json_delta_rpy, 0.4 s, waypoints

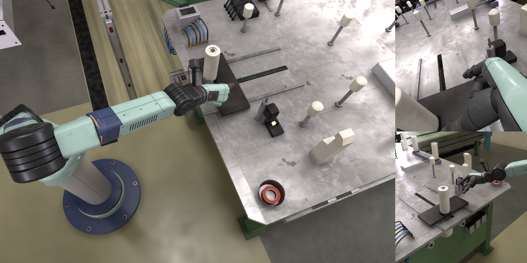R 513 441 983, -23 76 -60, 96 26 -5, 64, tips 15 -7 124, 15 101 125, 7 43 74, -10 40 66, -22 39 59. Camera 660 -121 1739, -16 42 -90, 91 42 4

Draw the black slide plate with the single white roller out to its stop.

{"arm": {"position": {"x": -37.0, "y": 32.6, "z": 0.0}, "rotation": {"roll": 2.6, "pitch": -1.8, "yaw": 9.4}, "thumb": {"thumb_x": 0.1, "thumb_y": 0.6, "thumb_z": -0.2}, "middle": {"middle_x": 0.0, "middle_y": 0.0, "middle_z": 0.1}, "little": {"little_x": 0.2, "little_y": 0.0, "little_z": 0.1}}}
